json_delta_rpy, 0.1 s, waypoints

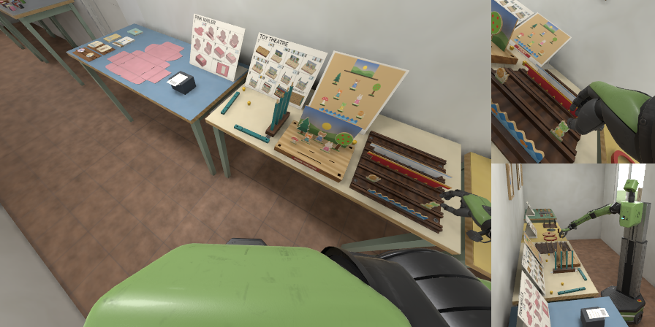R 322 -738 894, 34 -10 -93, 89 -27 36, 17, tips 15 43 123, 21 78 126, 4 73 125, -9 33 67. Base. Camera 117 2 1500, 51 2 -86, 3 -100 0

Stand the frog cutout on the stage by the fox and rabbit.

{"arm": {"position": {"x": 0.0, "y": -0.3, "z": -3.3}, "rotation": {"roll": -0.5, "pitch": 0.0, "yaw": 0.1}, "thumb": {"thumb_x": 0.3, "thumb_y": 0.1, "thumb_z": -0.8}, "index": {"index_x": 0.0, "index_y": 0.1, "index_z": 0.9}, "middle": {"middle_x": 0.0, "middle_y": 0.1, "middle_z": 0.0}, "ring": {"ring_x": 0.0, "ring_y": 0.1, "ring_z": 0.0}}, "base": {"forward": 0.0, "left": 0.0, "turn_left": -0.1}}
